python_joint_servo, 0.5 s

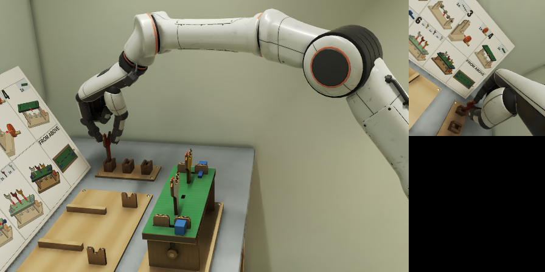R joints 21 38 58 -1 54 -48, 822 -235 98, 4 -14 -99, 100 8 3, 5, tips 21 47 176, 22 86 178, 9 62 105, -14 57 94, -30 56 84. Torso joints 316. Base. Camera 301 630 534, 27 -87 -41, -96 -29 -1
arm.servo_j([0.358, 0.668, 1.005, -0.025, 0.950, -0.834])
arm.gripper.move(0.005)
arm.move_thumb(0.021, 0.047, 0.176)
arm.move_index(0.022, 0.086, 0.178)
arm.move_middle(0.009, 0.062, 0.105)
arm.move_ring(-0.014, 0.057, 0.094)
arm.move_little(-0.030, 0.056, 0.084)
torso.move(0.316)
base.move(0.000, 0.000, 0.000)

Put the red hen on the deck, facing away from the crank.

arm.servo_j([0.357, 0.663, 1.030, -0.012, 0.923, -0.833])
arm.move_index(0.022, 0.087, 0.178)
